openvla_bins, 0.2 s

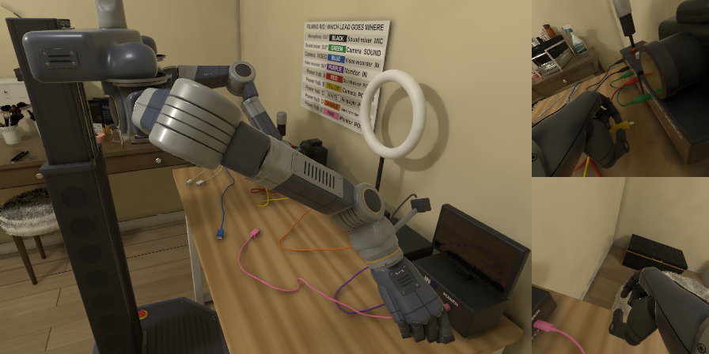R 272 255 552, 35 79 50, 30 41 -86, 11, tips 17 29 106, 17 65 108, 6 43 74, -10 40 66, -22 39 59. L 54 9 1248, 20 74 64, 41 53 -74, 1, tips 17 -35 106, 19 -56 107, 7 -45 63, -10 -43 56, -22 -42 51. Base. Camera 567, 0 -91 -43

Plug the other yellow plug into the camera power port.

128 128 128 128 128 128 28 128 128 128 128 128 128 128 128 128 128 128 128 128 128 128 128 128 128 128 128 128 0 128 129 129 128 128 128 128 128 128 128 128 128 128 128 128 128 128 128
